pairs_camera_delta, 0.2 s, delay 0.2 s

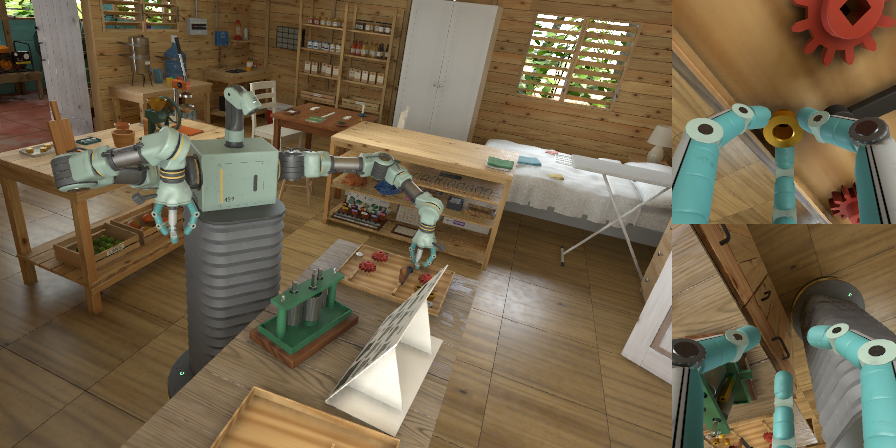R -425 22 1196, -11 90 43, -22 -44 87, 46, tips 0 -31 147, 27 16 147, -27 15 146. L 331 157 1793, -11 90 43, -42 35 -83, 27, tips 0 21 146, 19 -10 147, -20 -11 146. Base. Camera 910, 10 -90 -43

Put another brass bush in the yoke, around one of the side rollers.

R: position x=+0 y=+0 z=+0 rotation rx=+0.1 ry=+0.1 rz=-0.1 grip=+1 thumb thumb_x=+0 thumb_y=+0 thumb_z=+0 index index_x=+0 index_y=+0 index_z=+0 middle middle_x=+0 middle_y=+1 middle_z=+0 | L: position x=+1 y=-11 z=-7 rotation rx=+0.0 ry=-0.2 rz=-0.1 grip=-14 thumb thumb_x=+0 thumb_y=-15 thumb_z=-7 index index_x=-22 index_y=+12 index_z=-12 middle middle_x=+22 middle_y=+11 middle_z=-12 | base forward=+0 left=+0 turn_left=+0.0
